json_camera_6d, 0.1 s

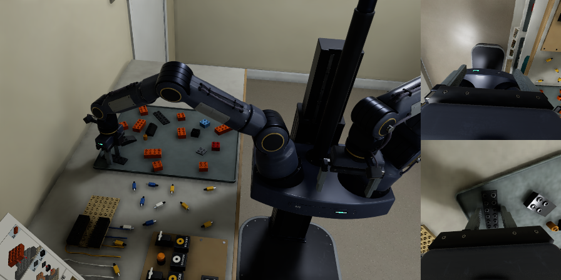R -359 62 1299, -4 77 64, 34 -59 73, 44. L 335 123 878, -4 77 64, -99 -11 7, 110. Base. Camera 906, 4 -77 -64
{"right": {"position": [-0.359, 0.062, 1.299], "rotation": [-0.939, -0.248, 0.240, 0.342, -0.591, 0.730], "gripper": 0.044}, "left": {"position": [0.335, 0.123, 0.878], "rotation": [-0.124, 0.631, -0.766, -0.992, -0.107, 0.073], "gripper": 0.110}, "base": [0.000, 0.000, 0.000]}

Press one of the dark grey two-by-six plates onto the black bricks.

{"right": {"position": [-0.358, 0.062, 1.299], "rotation": [-0.939, -0.249, 0.239, 0.343, -0.591, 0.730], "gripper": 0.004}, "left": {"position": [0.335, 0.123, 0.878], "rotation": [-0.124, 0.630, -0.766, -0.992, -0.107, 0.072], "gripper": 0.110}, "base": [0.000, 0.000, 0.001]}
